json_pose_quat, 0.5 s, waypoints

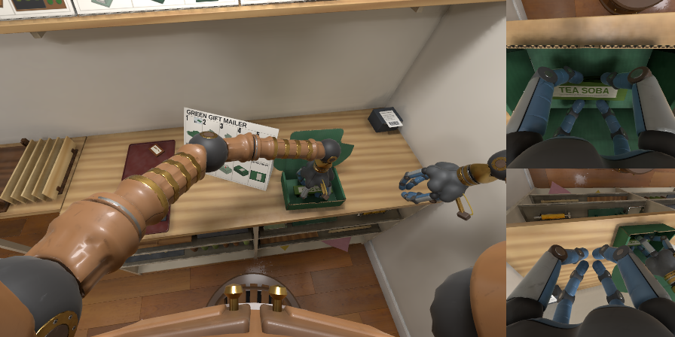R 485 -563 195, 22 28 -93, 56 75 36, 18, tips 0 -19 179, 18 0 178, 0 19 178, -19 0 179. L 570 -250 33, 0 0 -100, -78 63 0, 56, tips 0 40 177, 37 5 177, -5 -36 177, -36 -7 176. Base. Head 1 57. Camera 106 -5 923, 54 1 -84, 2 -100 0
{"right": {"position": [0.485, -0.563, 0.195], "rotation": [0.059, 0.309, 0.933, 0.172], "gripper": 0.018, "thumb": [0.000, -0.019, 0.179], "index": [0.018, 0.000, 0.178], "middle": [0.000, 0.019, 0.178], "ring": [-0.019, 0.000, 0.179]}, "left": {"position": [0.570, -0.250, 0.033], "rotation": [0.000, -0.432, 0.902, 0.001], "gripper": 0.056, "thumb": [0.000, 0.040, 0.177], "index": [0.037, 0.005, 0.177], "middle": [-0.005, -0.036, 0.177], "ring": [-0.036, -0.007, 0.176]}, "base": [0.000, 0.000, 0.000], "head": [0.020, 0.999]}

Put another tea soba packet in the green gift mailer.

{"right": {"gripper": 0.019, "index": [0.019, 0.000, 0.178], "middle": [0.000, 0.019, 0.179]}, "left": {"position": [0.570, -0.250, 0.034], "gripper": 0.068, "thumb": [0.000, 0.048, 0.178], "index": [0.046, 0.003, 0.177], "middle": [-0.004, -0.045, 0.177], "ring": [-0.045, -0.004, 0.177]}}
